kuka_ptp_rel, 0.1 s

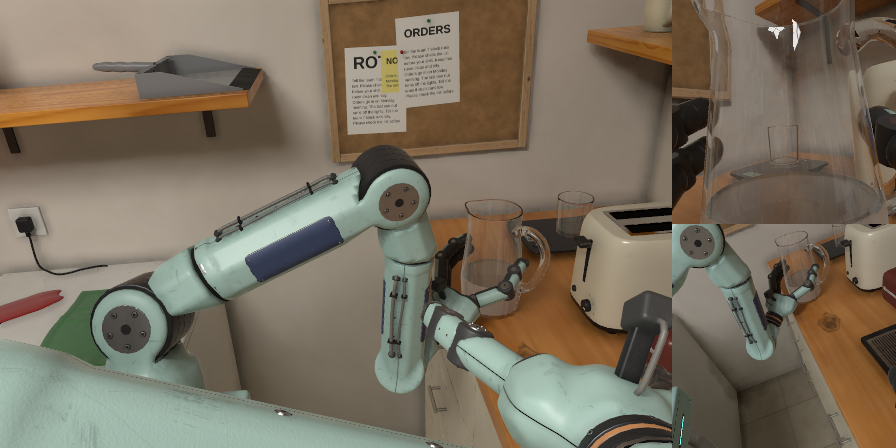R joints 3 7 -2 110 30 81 -24, 514 -91 340, 13 92 -37, 91 -26 -33, 152, tips 0 -92 177, 15 90 178, -15 90 178. L joints -4 62 -29 121 150 150 -145, 641 473 113, 71 58 40, 64 -77 0, 100, tips 0 65 177, 15 -57 178, -15 -58 178. Torso joints 505. Camera 356 -439 642, -1 90 -43, 100 -3 -8

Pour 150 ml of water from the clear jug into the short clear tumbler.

R: PTP_REL {A1 0.04, A2 -0.07, A3 -0.02, A4 0.05, A5 -0.02, A6 0.07, A7 -0.07}
L: PTP_REL {A1 -0.21, A2 -0.57, A3 0.01, A4 0.35, A5 0.04, A6 -0.22, A7 -0.10}
L: GRIP(85.5)
